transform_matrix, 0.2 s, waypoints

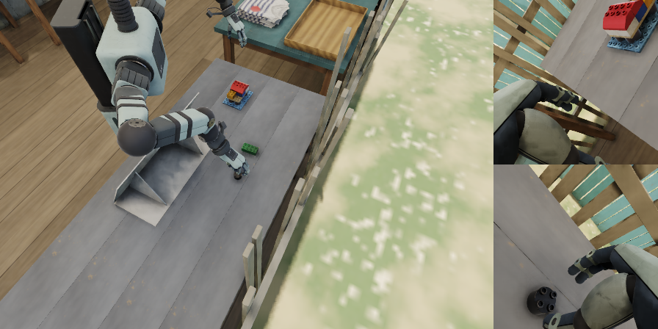R 404 -377 63, 0 0 -100, 86 -51 0, 50, tips 13 8 105, 20 71 106, 5 71 105, -8 34 56. L 420 302 127, 0 0 -100, -71 71 0, 78, tips 13 6 104, 19 -85 106, 5 -85 105, -9 -34 55. Base. Camera 407 -893 945, 3 52 -86, 100 -5 1
right matrix: 0.510 0.860 0.003 0.404 0.860 -0.510 0.000 -0.377 0.002 0.002 -1.000 0.063; gripper: 0.050; thumb: 0.013 0.008 0.105; index: 0.020 0.071 0.106; middle: 0.005 0.071 0.105; ring: -0.008 0.034 0.056
left matrix: -0.706 -0.708 -0.002 0.420 -0.708 0.706 -0.002 0.302 0.003 0.000 -1.000 0.127; gripper: 0.078; thumb: 0.013 0.006 0.104; index: 0.019 -0.085 0.106; middle: 0.005 -0.085 0.105; ring: -0.009 -0.034 0.055
base: 0.000 0.000 0.000

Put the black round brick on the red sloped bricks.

right matrix: 0.505 0.863 0.001 0.404 0.863 -0.505 -0.005 -0.377 -0.004 0.003 -1.000 0.028; gripper: 0.044; thumb: 0.013 0.012 0.105; index: 0.020 0.067 0.106; middle: 0.005 0.067 0.105
left matrix: -0.704 -0.710 0.002 0.421 -0.710 0.704 0.000 0.301 -0.001 -0.001 -1.000 0.128; index: 0.020 -0.086 0.105; ring: -0.009 -0.034 0.056
